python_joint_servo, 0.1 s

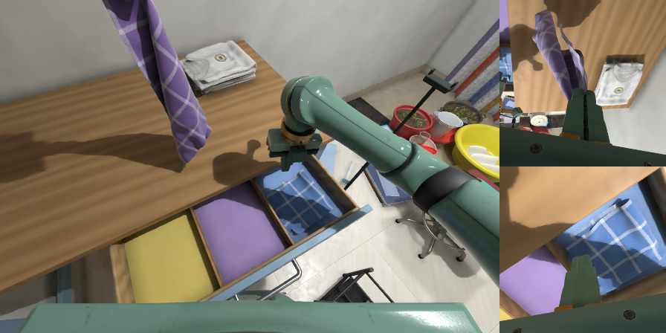R joints 61 23 -57 105 112 -139 -68, 462 -94 829, -3 4 -100, 13 -99 -4, 0. L joints 122 35 -71 99 146 -138 54, 516 163 1181, 36 -1 -93, 84 45 31, 2. Torso joints 254. Base. Head 0 57. Camera 172 0 1275, 54 0 -84, 0 -100 0
right.servo_j([1.066, 0.403, -1.000, 1.831, 1.957, -2.434, -1.190])
right.gripper.move(0.000)
left.servo_j([2.134, 0.613, -1.243, 1.730, 2.551, -2.414, 0.939])
left.gripper.move(0.002)
torso.move(0.254)
base.move(0.000, 0.000, 0.000)
head.move(-0.002, 0.996)

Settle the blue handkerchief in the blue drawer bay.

right.servo_j([1.183, 0.399, -1.049, 1.706, 2.127, -2.426, -1.095])
left.gripper.move(0.001)
base.move(0.000, 0.000, -0.001)
